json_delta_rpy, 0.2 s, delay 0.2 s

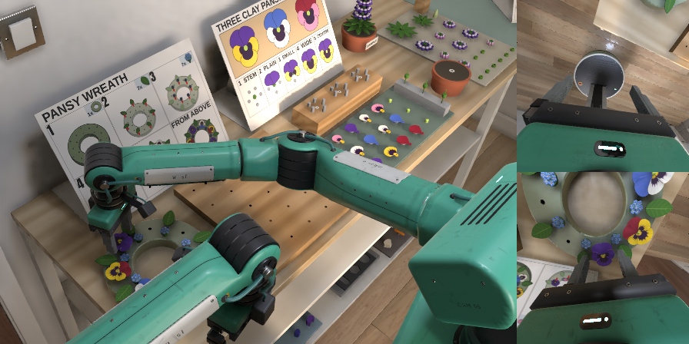R 736 -91 69, 0 0 -100, -22 98 0, 55. L 359 22 232, -1 0 -100, 0 -100 0, 110. Base. Camera 144 382 1019, 34 -60 -72, -85 -53 4

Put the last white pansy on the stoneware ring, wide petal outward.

{"right": {"position": {"x": -6.8, "y": -40.6, "z": 2.5}, "rotation": {"roll": 0.0, "pitch": -0.1, "yaw": 0.9}, "grip": 0.52}}
